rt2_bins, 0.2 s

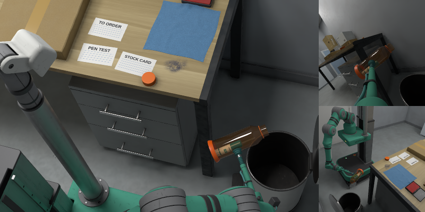R 289 482 613, -53 85 -3, 82 50 -29, 0. Camera 426 -211 2265, -23 42 -88, 95 29 -11

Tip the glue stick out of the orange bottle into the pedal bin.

0 125 123 99 115 146 126 255
